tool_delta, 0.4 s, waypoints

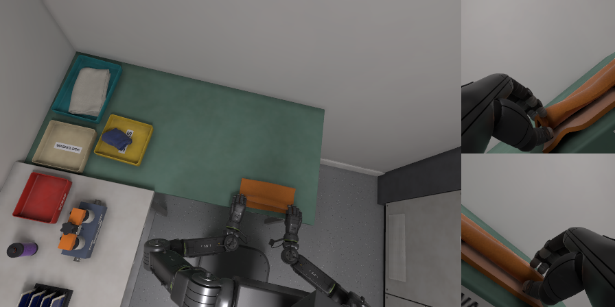R 397 1187 118, 12 66 74, 15 -75 65, 18, tips 13 25 104, 18 56 105, 3 56 105, -11 55 103, -24 56 92. L 185 1185 159, 22 67 71, -16 74 -65, 16, tips 13 -25 104, 17 -52 105, 3 -56 106, -11 -54 102, -25 -56 93. Base. Camera 1213, 10 95 30, 99 -11 0

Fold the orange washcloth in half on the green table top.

R500504500500500500507t500495500i500503500m500502500r500504500l501503500 L499497501500500500513t500504501i501488500m501496499r501497500l501496499 B500500500
